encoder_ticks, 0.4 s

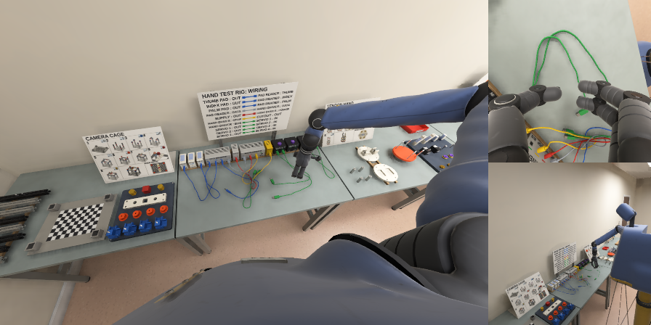R joints 89 63 -119 113 -62 -12 -11, 598 -436 103, 0 0 -100, -85 52 -1, 25, tips 0 -24 159, 15 23 160, -15 23 160. Torso joints 881. Base. Head -12 52. Camera 129 -25 889, 60 -12 -79, -21 -98 0
3065,2766,692,3335,1337,1909,1919,25,0,-24,159,15,23,160,-15,23,160,881,0,0,2048,1912,2639

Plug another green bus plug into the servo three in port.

3030,2728,680,3401,1358,1849,1809,24,0,-24,159,15,23,160,-15,23,160,886,0,0,2048,1912,2639
